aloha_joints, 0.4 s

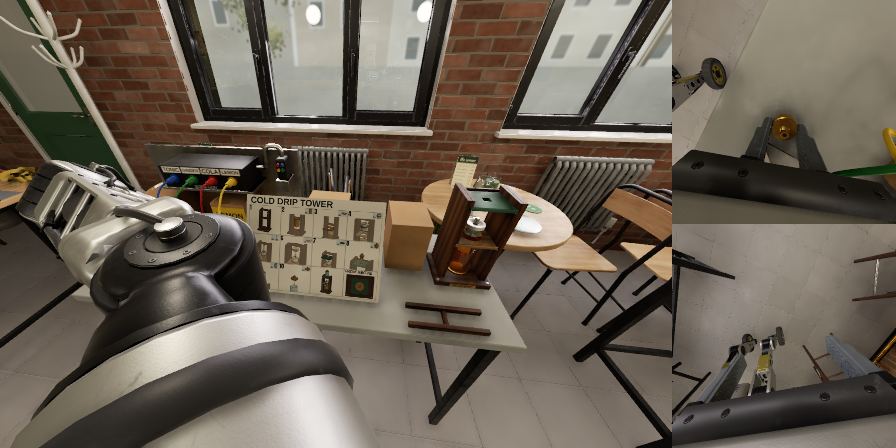R joints -14 120 19 127 116 -76 42, 325 -302 326, 0 0 -100, 0 -100 0, 110. L joints 90 120 -137 77 104 -45 -64, 32 655 27, 0 0 -100, 27 96 0, 33. Torso joints 478. Base. Head 60 35. Camera 84 76 587, 41 71 -58, 87 -50 0
[1.562, 2.095, -2.386, 1.344, 1.809, -0.777, -1.124, 0.30, -0.238, 2.086, 0.339, 2.215, 2.017, -1.328, 0.738, 1.00, 0.478, 0.000, 0.000, 0.000, 1.050, 0.618]

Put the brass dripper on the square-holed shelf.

[1.521, 2.118, -2.339, 1.382, 1.796, -0.786, -1.110, 0.00, -0.236, 2.084, 0.338, 2.215, 2.015, -1.329, 0.737, 1.00, 0.478, 0.000, 0.000, 0.000, 1.049, 0.618]
